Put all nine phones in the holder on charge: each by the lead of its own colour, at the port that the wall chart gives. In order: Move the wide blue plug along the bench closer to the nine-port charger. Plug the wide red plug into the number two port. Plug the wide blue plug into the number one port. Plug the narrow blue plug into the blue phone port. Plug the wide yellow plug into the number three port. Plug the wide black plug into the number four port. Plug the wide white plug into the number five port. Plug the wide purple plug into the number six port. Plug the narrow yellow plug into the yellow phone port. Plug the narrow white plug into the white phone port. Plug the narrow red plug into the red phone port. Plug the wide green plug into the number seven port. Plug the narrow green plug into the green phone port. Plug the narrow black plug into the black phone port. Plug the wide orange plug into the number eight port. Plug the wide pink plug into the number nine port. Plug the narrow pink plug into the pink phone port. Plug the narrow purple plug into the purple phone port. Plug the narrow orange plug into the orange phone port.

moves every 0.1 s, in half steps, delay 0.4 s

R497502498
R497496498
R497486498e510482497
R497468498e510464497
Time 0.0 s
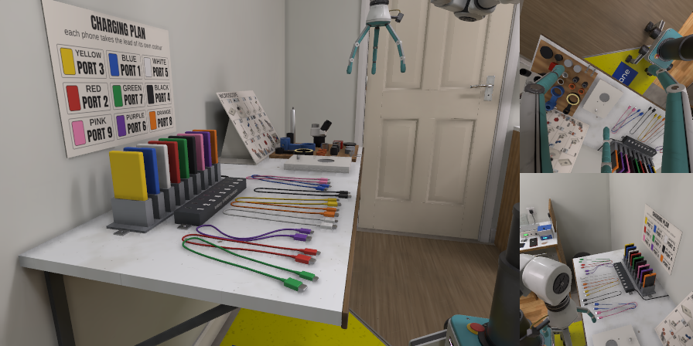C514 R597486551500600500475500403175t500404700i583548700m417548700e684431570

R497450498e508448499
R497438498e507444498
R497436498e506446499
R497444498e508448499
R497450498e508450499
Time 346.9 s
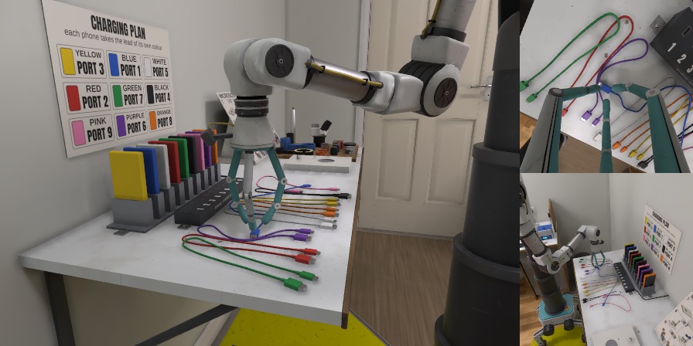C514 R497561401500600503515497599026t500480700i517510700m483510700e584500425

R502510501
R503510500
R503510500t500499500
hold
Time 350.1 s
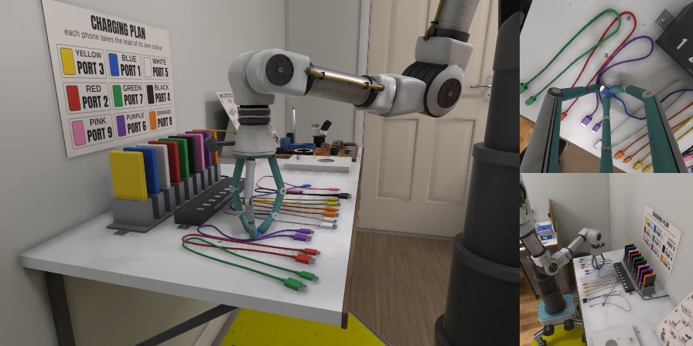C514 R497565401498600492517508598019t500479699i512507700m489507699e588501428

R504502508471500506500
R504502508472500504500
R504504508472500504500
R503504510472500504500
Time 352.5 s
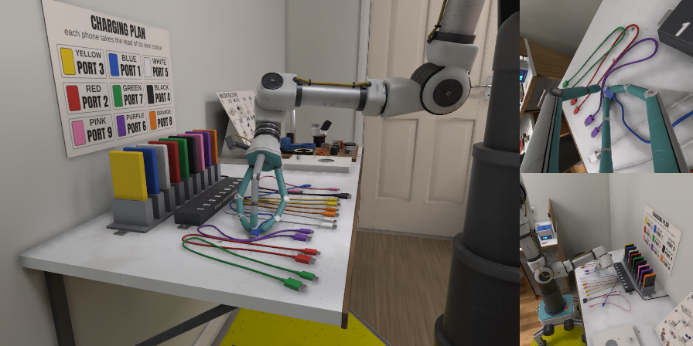C514 R497564402488572431512570571022t500480699i515508699m486508698e597500437

Ri500501500
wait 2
R502492497512502497500
R502484494528502493500
R501478488540504493500
R500480490544504491500
R500486490544504491500
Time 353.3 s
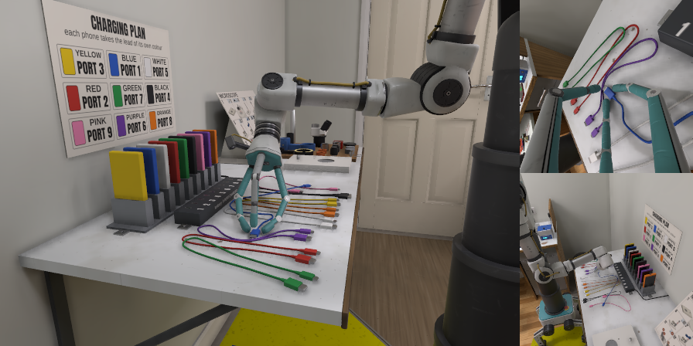C514 R497564402488573432512569572026t500480699i517510699m483509699e597500436

R499490492544504491500e472500487
R499494492543504492500
R499496492543504492500
R500496490543504492500
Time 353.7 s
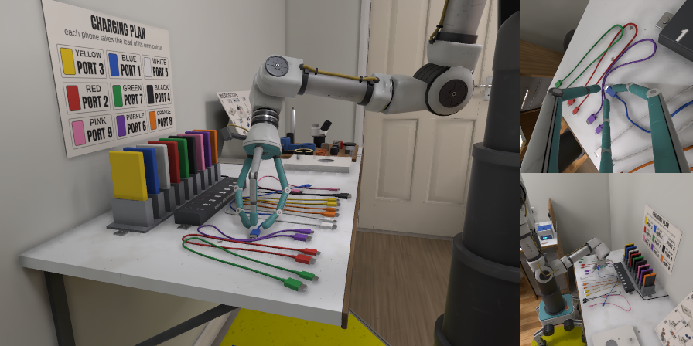C514 R497561402492589455518545587026t500480699i517510699m483509699e596501434

R500496490544504491500
R500498490544504491500
R499498492542504491500
R499498494529502494500
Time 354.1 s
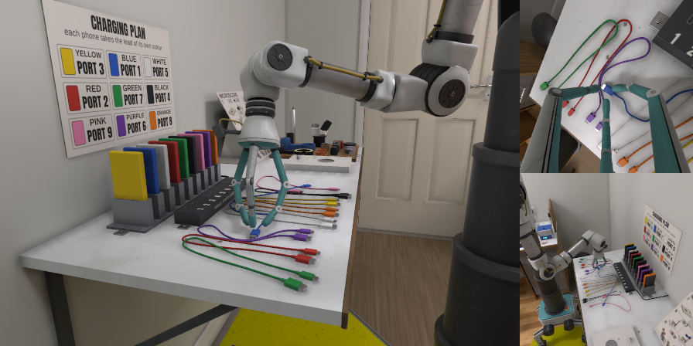C514 R497561402496598480522521595026t500480699i517510699m483509699e591501431

R501500498
R503502502506500499500
R503502502
hold
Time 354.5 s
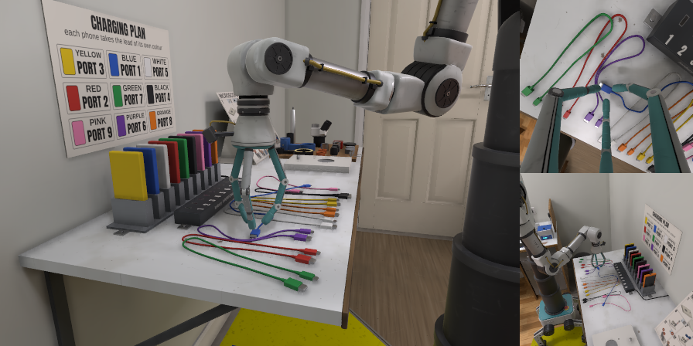C514 R497560402500600502524498597026t500480699i517510699m483509699e585500425

R503502500
R503512500500498500500
R503520500499496502500
R502524501
R502520501
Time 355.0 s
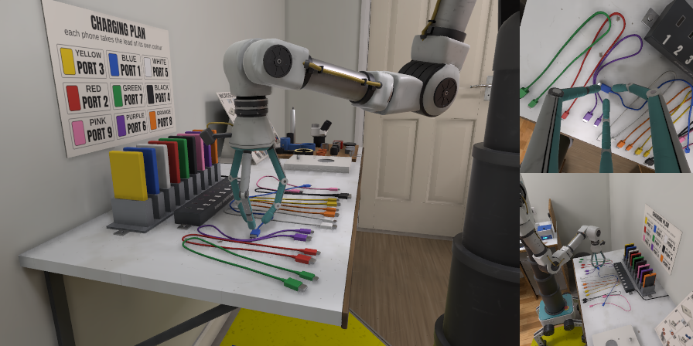C514 R497560402501600503524497597026t500480699i517510699m483509699e584500425

R503514500
R501510498
R501508498e490496503
R501508498t500499500
